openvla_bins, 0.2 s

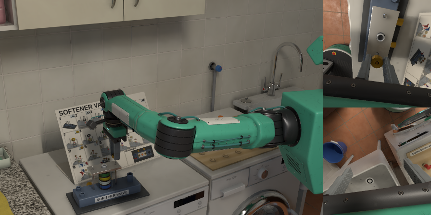R 806 -20 1882, -2 93 36, -97 8 -25, 110. L -168 170 1471, -2 93 37, -47 -34 82, 25. Base. Camera 869, 2 -93 -37

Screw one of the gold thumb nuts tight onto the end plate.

128 128 128 128 128 128 255 128 131 129 128 128 128 27 128 128 128
